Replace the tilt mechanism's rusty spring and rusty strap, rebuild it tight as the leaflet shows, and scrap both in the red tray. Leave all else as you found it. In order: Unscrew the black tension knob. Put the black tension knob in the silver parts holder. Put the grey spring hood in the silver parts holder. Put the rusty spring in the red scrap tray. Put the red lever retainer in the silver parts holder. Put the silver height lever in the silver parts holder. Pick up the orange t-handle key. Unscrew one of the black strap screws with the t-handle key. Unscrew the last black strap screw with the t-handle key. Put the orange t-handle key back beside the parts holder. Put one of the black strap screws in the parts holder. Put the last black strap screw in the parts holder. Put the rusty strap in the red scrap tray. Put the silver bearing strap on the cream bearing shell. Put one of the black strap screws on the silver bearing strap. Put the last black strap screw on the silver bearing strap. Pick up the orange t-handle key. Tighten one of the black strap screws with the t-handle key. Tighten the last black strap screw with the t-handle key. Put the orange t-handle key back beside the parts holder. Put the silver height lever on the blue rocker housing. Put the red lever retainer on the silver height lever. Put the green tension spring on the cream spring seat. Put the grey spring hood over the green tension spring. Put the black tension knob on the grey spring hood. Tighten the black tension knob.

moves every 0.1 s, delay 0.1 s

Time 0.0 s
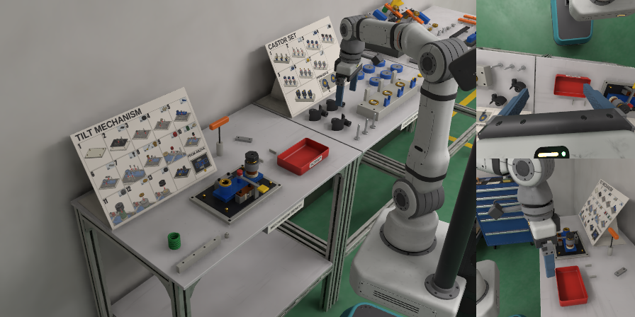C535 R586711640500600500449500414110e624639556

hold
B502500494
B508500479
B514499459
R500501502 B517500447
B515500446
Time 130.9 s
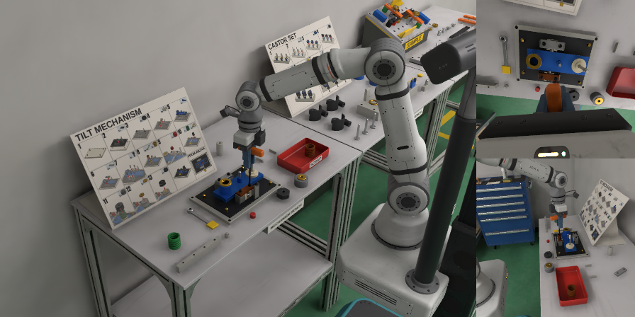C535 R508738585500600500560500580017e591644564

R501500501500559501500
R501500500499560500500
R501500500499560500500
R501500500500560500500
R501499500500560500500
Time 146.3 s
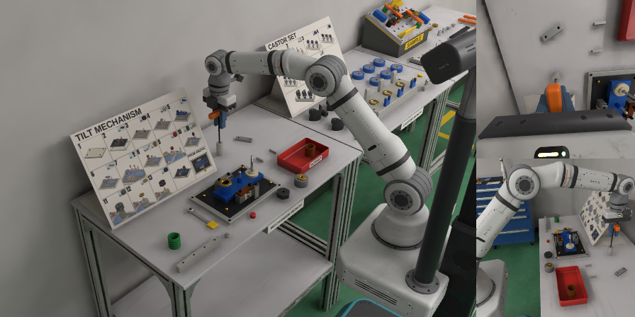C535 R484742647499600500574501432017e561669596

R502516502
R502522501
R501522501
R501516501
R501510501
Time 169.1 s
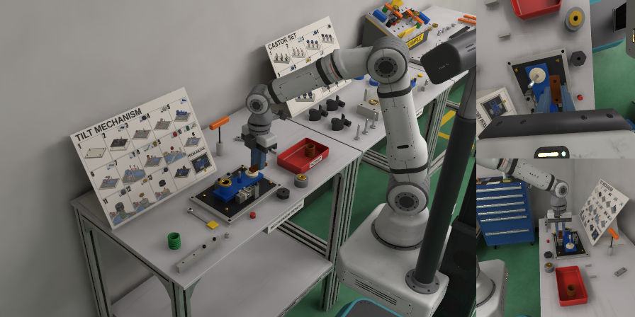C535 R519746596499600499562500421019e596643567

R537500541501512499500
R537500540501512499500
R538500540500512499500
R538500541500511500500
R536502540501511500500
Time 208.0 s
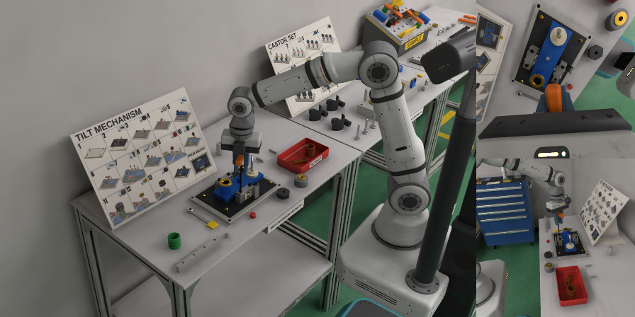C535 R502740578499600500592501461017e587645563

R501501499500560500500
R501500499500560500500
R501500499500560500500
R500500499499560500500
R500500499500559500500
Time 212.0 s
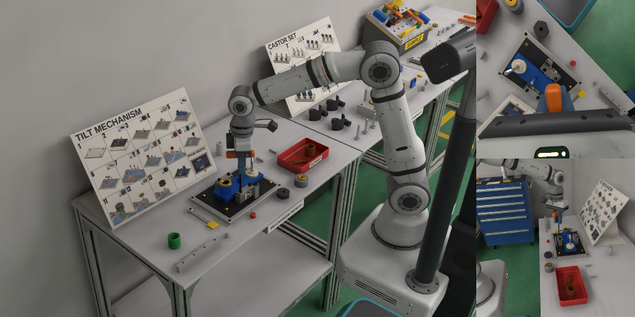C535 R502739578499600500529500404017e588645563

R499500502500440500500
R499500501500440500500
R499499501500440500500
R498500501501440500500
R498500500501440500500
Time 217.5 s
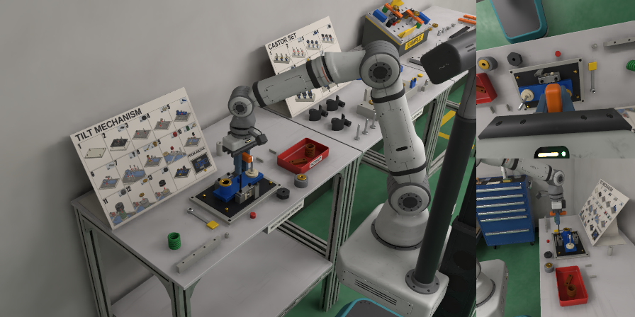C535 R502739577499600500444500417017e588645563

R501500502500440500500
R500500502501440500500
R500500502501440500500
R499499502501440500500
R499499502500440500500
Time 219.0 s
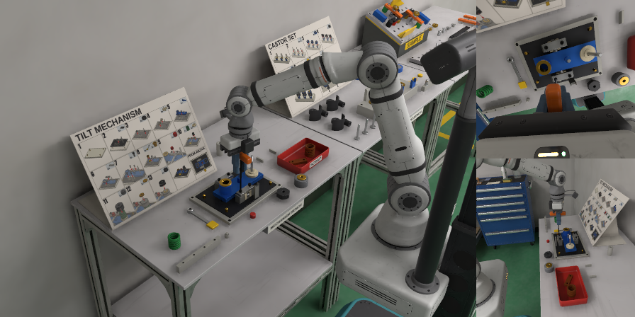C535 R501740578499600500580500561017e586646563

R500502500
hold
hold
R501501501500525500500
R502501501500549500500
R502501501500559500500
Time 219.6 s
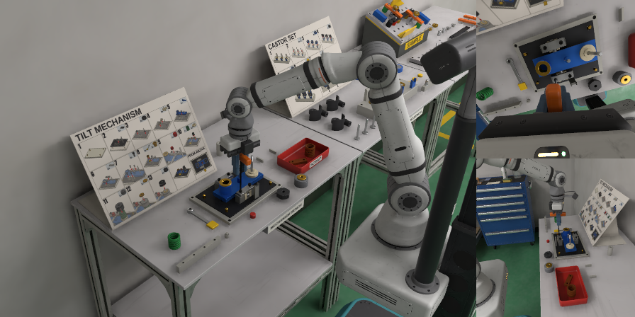C535 R501740578499600500592501540017e586646563

R502500500500560500500
R502500500500561500500
R502501500500561500500
R501501499499560500500
R501501499499560500500
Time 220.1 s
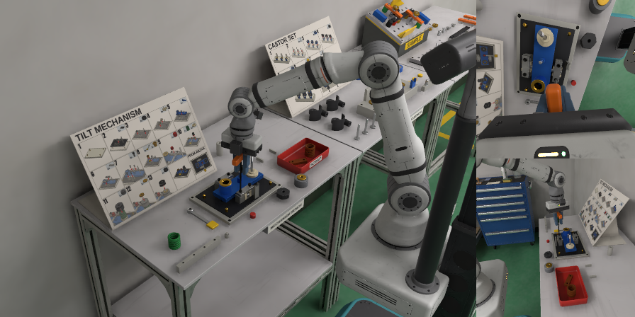C535 R502740578499600500576501435017e587645563

R501500499500560500500
R501500498500560500500
R500500498500560500500
R500500499499561500500
R499500499499561500500
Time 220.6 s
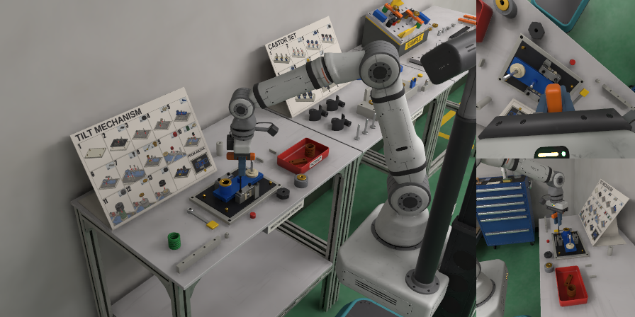C535 R502740577499600500476500403017e587645563

R499501499500560500500
R499501499500560500500
R498501499500560500500
R498501500499560500500
R498500500500560500500
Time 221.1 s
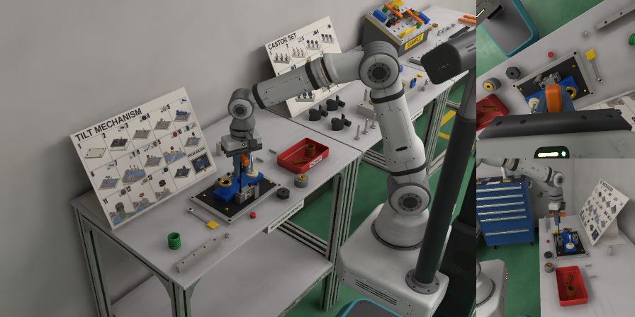C535 R502740577500600500402500479017e586645563

R498501501500560500500
R498501501500560500500
R499501502500561500500
R499501502500561500500
R500501502500560500500
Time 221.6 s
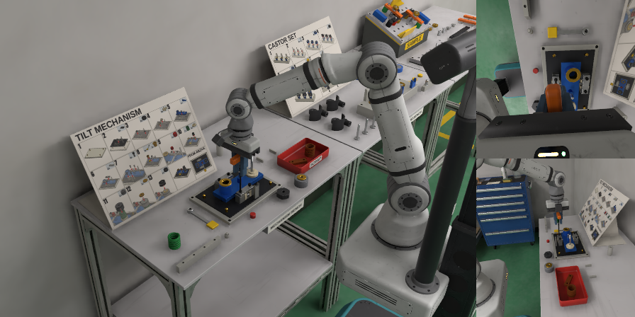C535 R501741577500600500439500579017e585646563

R500501502500556500500
R500501501501535500500
R500501500501513500500
hold
hold
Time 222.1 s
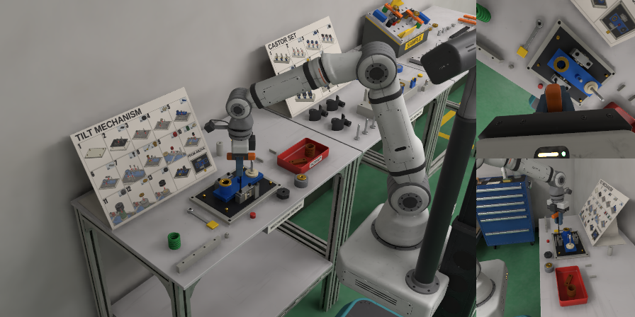C535 R501741577499600500499500600017e586646563

R500497500500490500500
R500494500500478500500
R501494499500462500500
R501498498501448500500
R501500498501441500500
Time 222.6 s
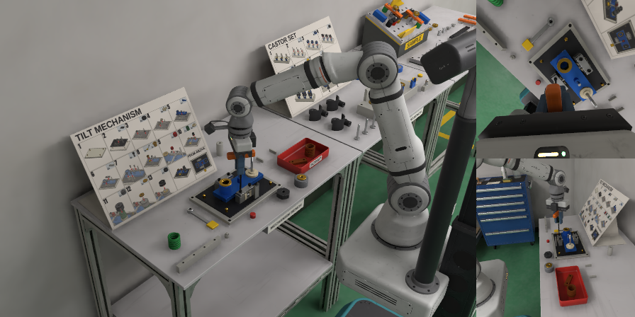C535 R501739577499600500459500591017e586645563

R501500499500440500500
R502499499500440499500
R502499499500440499500
R502499500500440500500
R502500501500440500500
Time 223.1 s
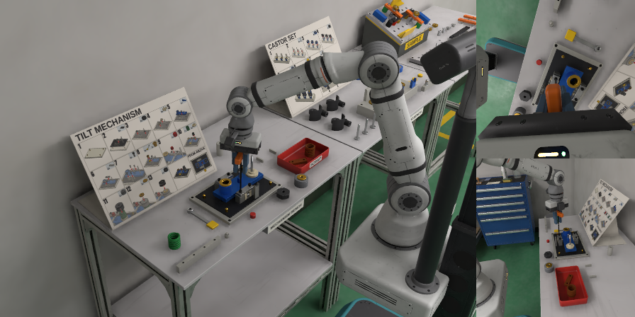C535 R501739576500600500400500504017e587645563

R502500501500440500500
R502500501501439500500
R502500501501439500500
R501499501500440500500
R500499502500440500500
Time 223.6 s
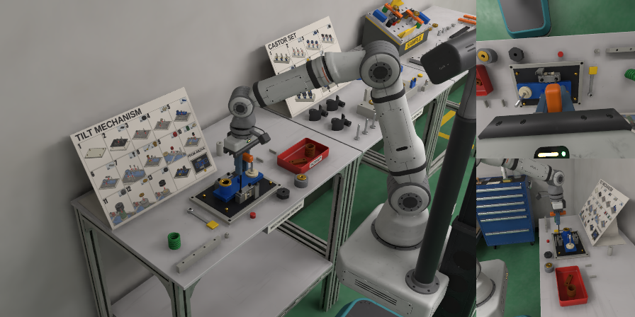C535 R502739577500600500453500412017e588645563

R500500502501440500500
R500500502501440500500
R499500501500440500500
R499500502500439500500
R499499502501439500500
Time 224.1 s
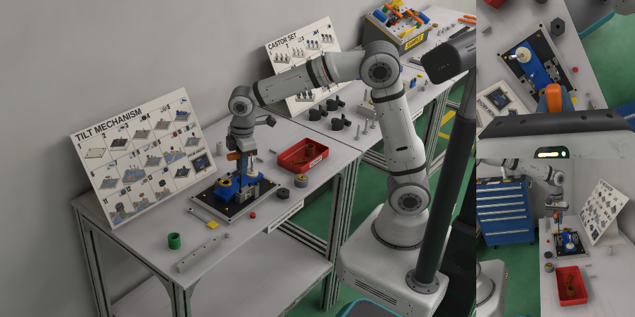C535 R502739578500600500559500419017e587645563

R499499501501440500500
R498500500501440500500
R498500500500440500500
R498500500500441500500
R499500500500449500500
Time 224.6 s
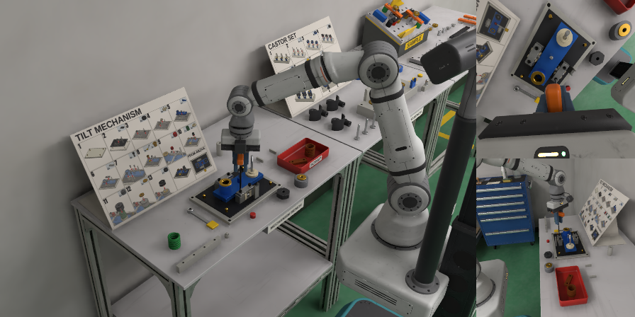C535 R501739578500600500599500517017e586646563

R499500499500461500500
R500503499500478500500
R500505500
R500504500
R500502500500500500500
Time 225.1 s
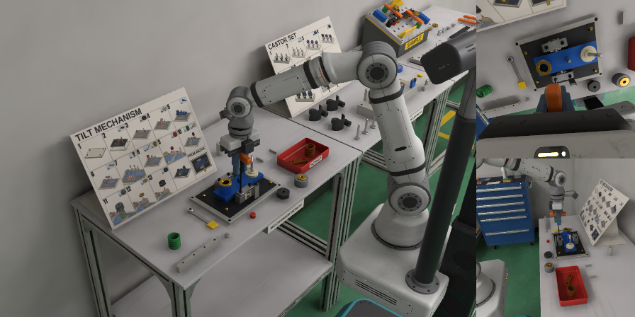C535 R501740578500600500580501561017e586646563

hold
hold
R501501500500525500500
R502501501500550500500
R502501501500559500500
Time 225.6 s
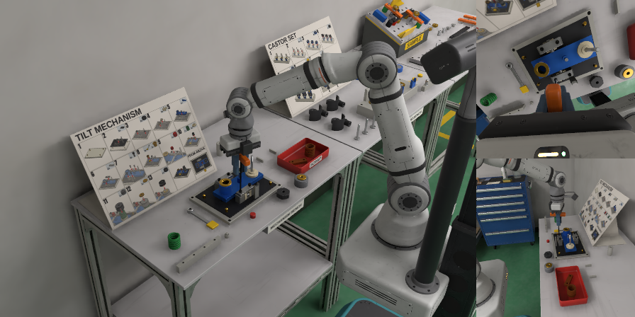C535 R501741578499600500596501530017e586646563

R502501500500560500500
R502501500500561500500
R502501499499561500500
R502501499499560500500
R501501499499560500500
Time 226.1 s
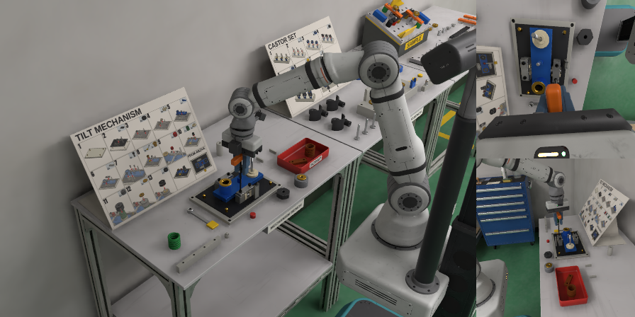C535 R502741578499600500569501428017e587645563

R501501498499561499500
R500501498499561499500
R500501498500561500500
R500501498500561500500
R500501499499560500500
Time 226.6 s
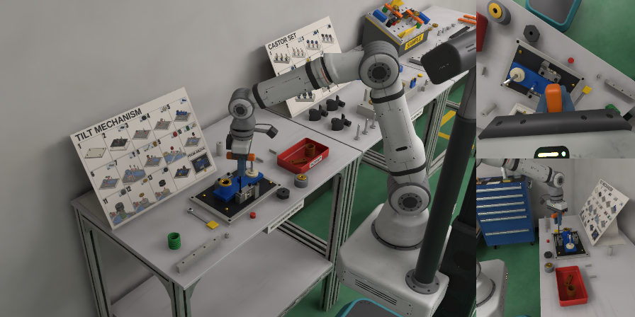C535 R502741577499600500465500406017e587645563

R499501499499560500500
R499501499500561500500
R498501499500561500500
R498501500500560500500
R498501500500560500500
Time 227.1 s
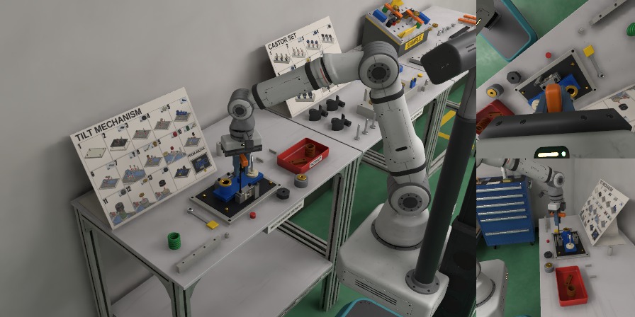C535 R502741577500600500401500490017e586646563

R498501500500561500500
R499501501500561500500
R499501501500561500500
R499501502500561500500
R499501502500560500500
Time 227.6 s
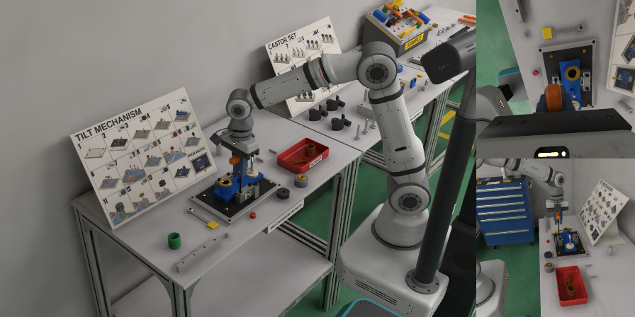C535 R501741577500600500448500585017e585646563

R500501502500556500500
R500501501500536500500
hold
R500501500500502500500
hold
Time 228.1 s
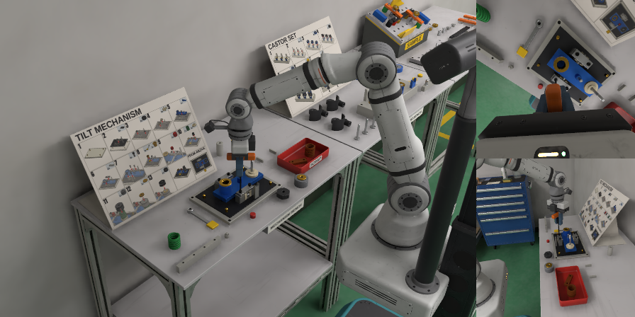C535 R501741577499600500499500600017e585646563

R500500500500499500500
R500497500500491500500
R501494500500479500500
R501495499501462500500
R501498498501448500500
R501500498500441500500
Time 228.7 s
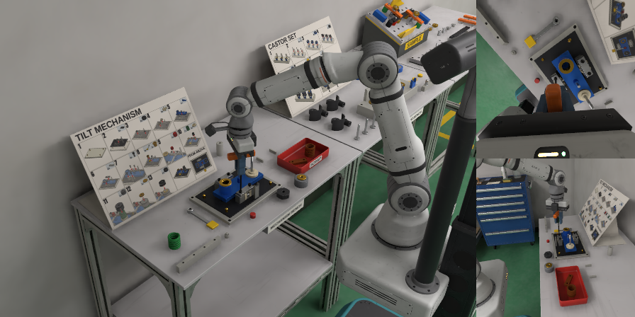C535 R501739577500600501449499586017e586646563

R501499499500440500500
R501499499500440500500
R502500499500440500500
R502500500500440500500
R502499501501440500500
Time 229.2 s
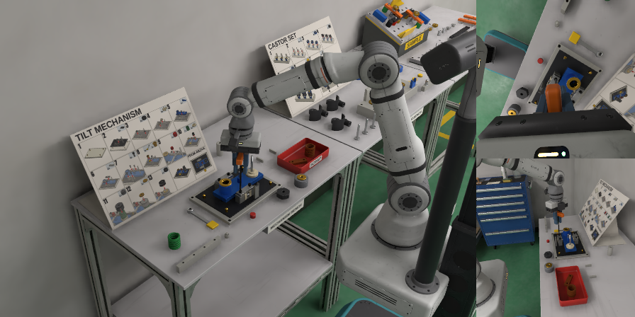C535 R502739577499600500400499492017e587645563

R502499501501440500500
R502500501501440499500
R501500501500439499500
R501500501500439500500
R501500502500440500500
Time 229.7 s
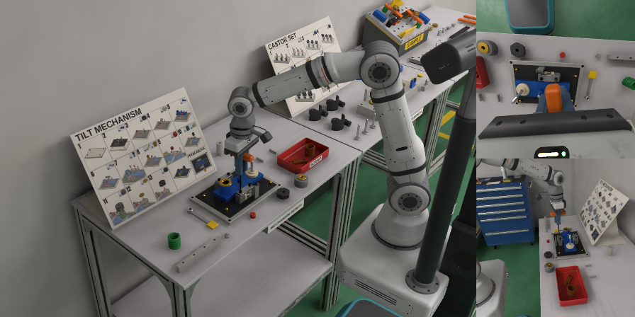C535 R502739577500600500464500407017e587645563

R501499502501440500500
R499499502501440500500
R499500501500440500500
R499500502500440500500
R499500502501439500500
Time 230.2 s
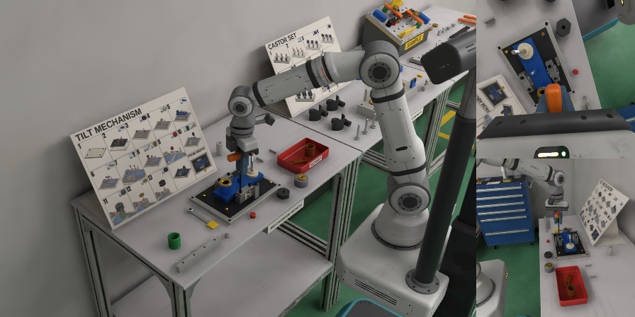C535 R502739578500600500567500426017e587645563

R499499501501439500500
R498499500500440500500
R498500500500440500500
R499500500500441500500
R499500499500450500500
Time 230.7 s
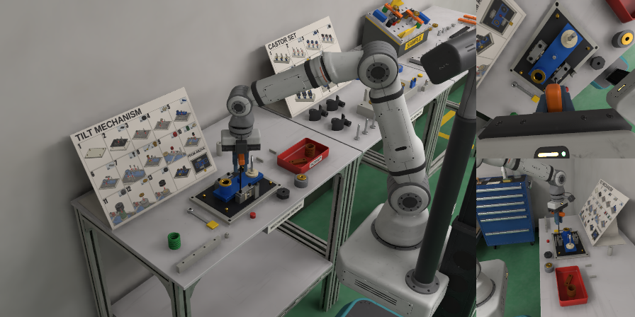C535 R501739578500600500596500528017e586645563

R499500499500461500500
R499503500500478500500
R500506500500492500500
hold
hold
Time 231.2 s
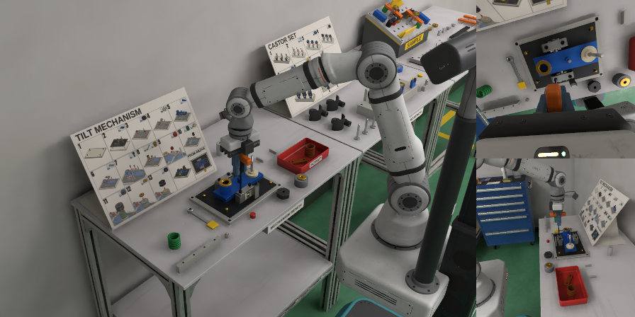C535 R501741578500600500579500561017e586646563

hold
R501501500500525500500
R502501501500550500500
R502501500500559500500
R502501500500560500500
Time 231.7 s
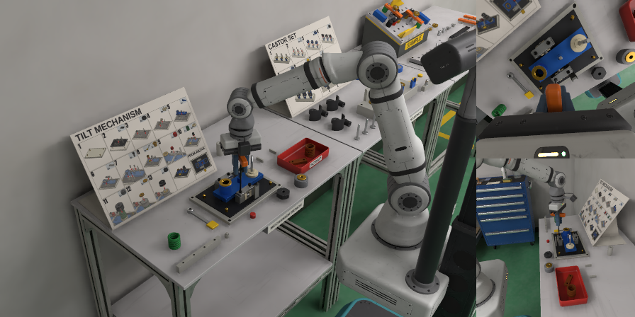C535 R501741578499600500600501508017e586646563

R502501500499561500500
R502501500499561500500
R501501499499560499500
R501501498500560499500
R501501498500560500500
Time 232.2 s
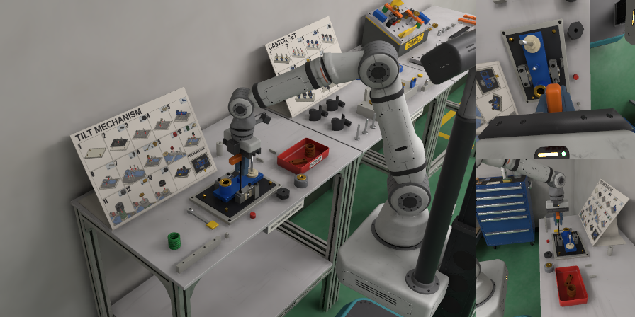C535 R502741578500600500551500414017e587645563

R501501498499561500500
R500501498499561500500
R500501498499560500500
R499501498500560500500
R499501499499560500500
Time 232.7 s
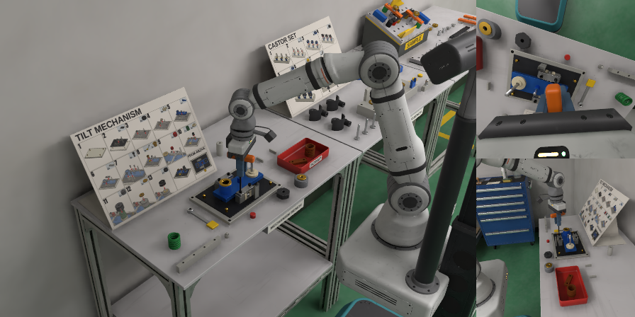C535 R502741577499600500445500417017e587645563

R498501499499560500500
R498501499500561500500
R498501499500561500500
R498501500500560500500
R498501501499560500500
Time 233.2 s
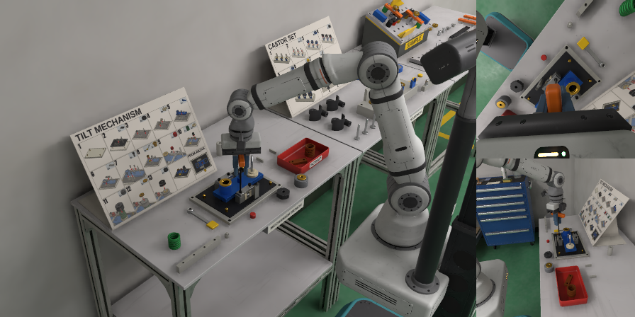C535 R501741577500600500401500513017e586646563

R498501501499560500500
R499501501500560500500
R499501501500557500500
R500501501500542500500
R500501501500525500500
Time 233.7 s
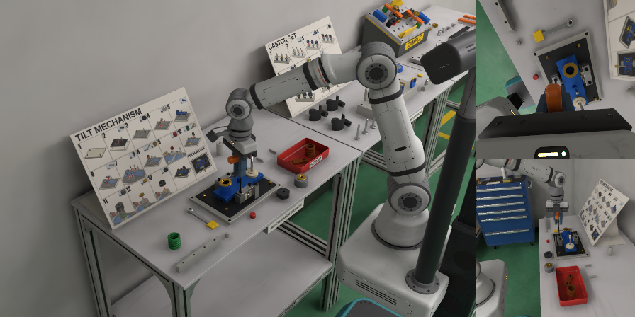C535 R501741577500600500458500591017e585646563

R500501500500517500500
R500501500500515500500
R500501501500515500500
R500501501500515500500
R500501500500511500500
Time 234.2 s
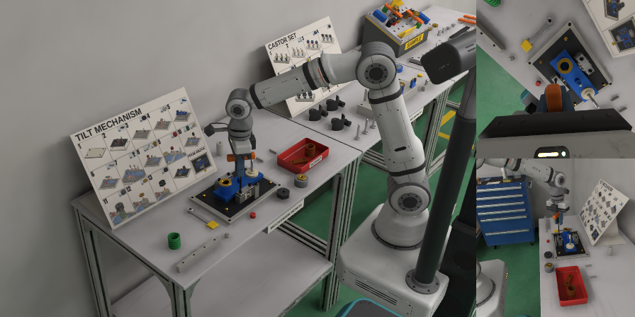C535 R500741577500600500485500599017e585646563

R500501500500507500500
R500501500500506500500
R500501500500506500500
R501501500500506500500
R501501500500505500500
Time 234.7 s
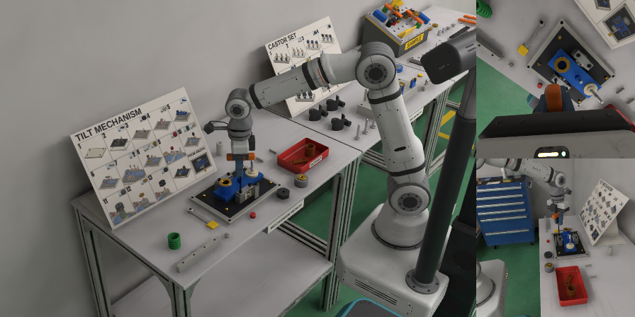C535 R500741577500600500496500600017e585646563

hold
R501501500500502500500
hold
hold
R500501500500490500500
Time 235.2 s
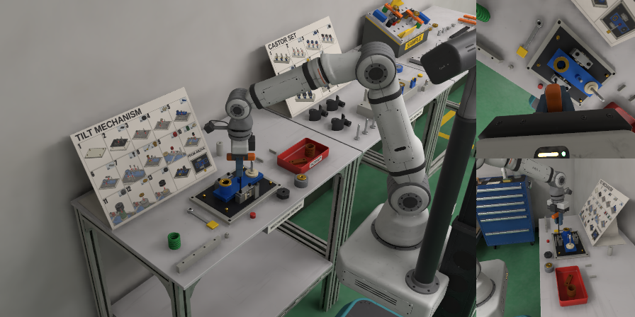C535 R500741577500600500499500600017e585646563

R501500499500480500500
R501497499500484500500
R500495500500490500500
R500495499500477500500
R500497499500459500500
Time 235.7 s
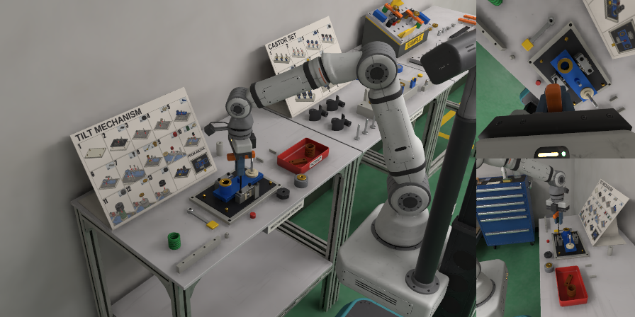C535 R501740577500600500467500594017e586646563

R501499499501450500500
R502500499501449500500
R502500499500454500500
R501500499500463500500
R500503500500478500500
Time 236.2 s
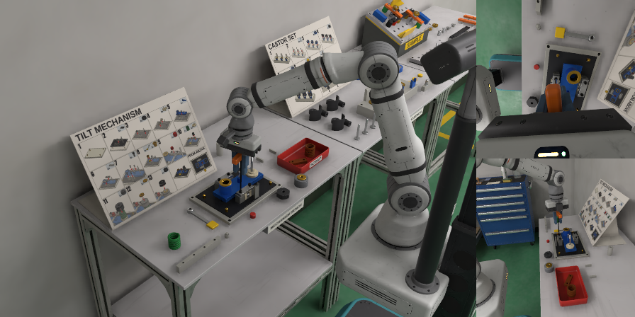C535 R501740577499600500407499538017e587645563

R500505500
R500505500
hold
hold
R500501500500507500500
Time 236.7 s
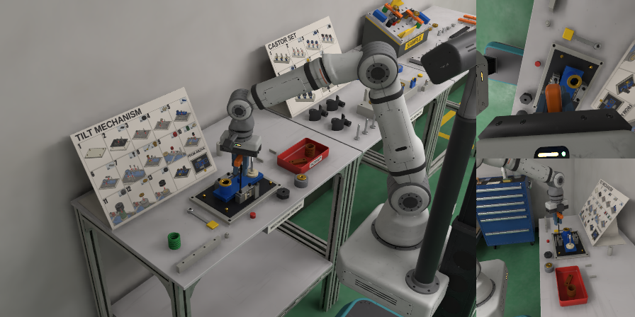C535 R501741577499600500405499531017e586646563

R500500500500514500500
R500500501500517500500
R499500501500517500500
R499500501500517500500
R500501500500517500500
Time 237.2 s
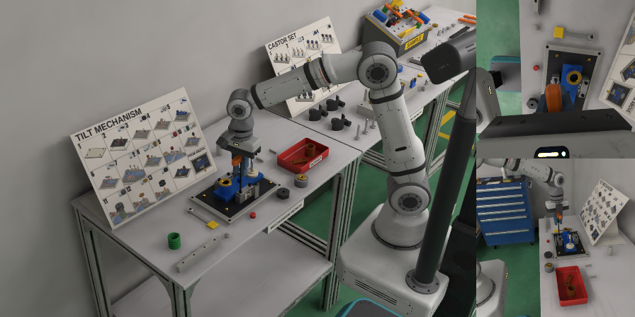C535 R501741577500600500417500556017e586646563

R500501500500518500500
R500501501500518500500
R500500500500498500500
hold
hold
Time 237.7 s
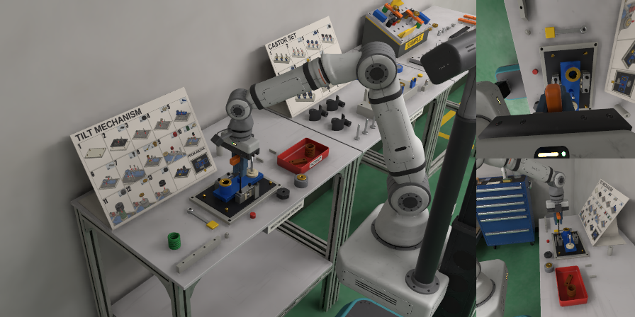C535 R501741577500600500423500564017e586646563

hold
hold
R500500500500494500500
R500499500500490500500
R500497500500492500500
R500494500
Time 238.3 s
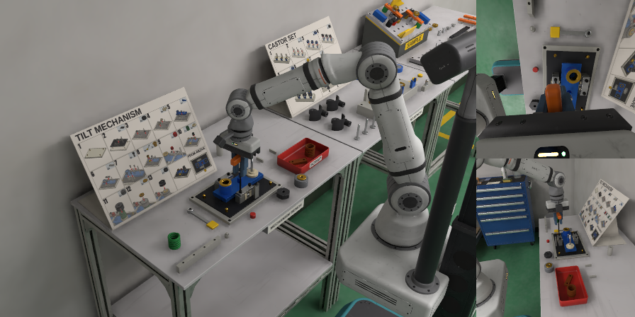C535 R501741577500600500417500556017e586646563

hold
hold
hold
R500493500500493500500
R500487500500483500500
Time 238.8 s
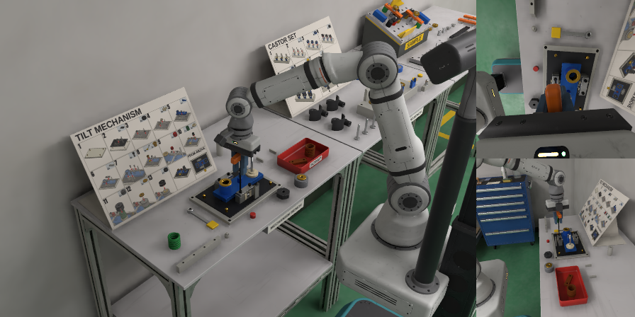C535 R501739577500600500415500552017e586645563

R501486500500469500500
R501489501500456500500
R502492502500450500500
R502493502500449500500
R502494502501448500500
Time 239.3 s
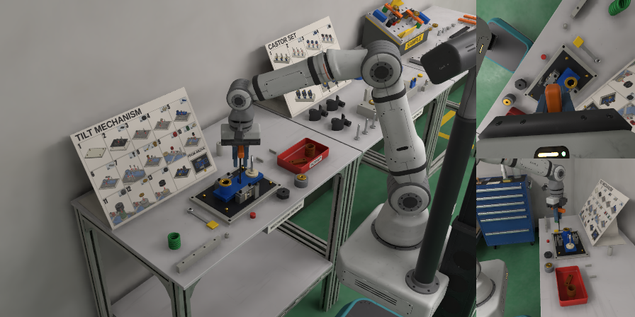C535 R501733577499600500402499478017e589645563

R502495503501448500500
R503496503500449500500
R503496504500449500500
R503497504501448500500
R503497504501448500500
